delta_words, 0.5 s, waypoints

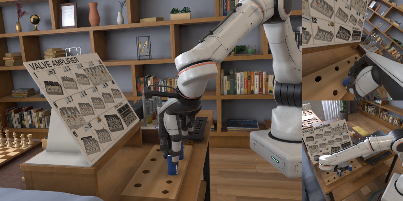R 40 323 808, -4 100 -1, -21 0 98, 23, tips 21 40 177, 34 84 178, 9 84 178, -14 57 93, -30 55 84. Base. Camera 1178, -1 20 98, 100 6 0

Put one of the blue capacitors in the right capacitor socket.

R right 1 up 1 tipaway 0 close 17t502524493i498487497m500492495r500501492l501501493 B500500500
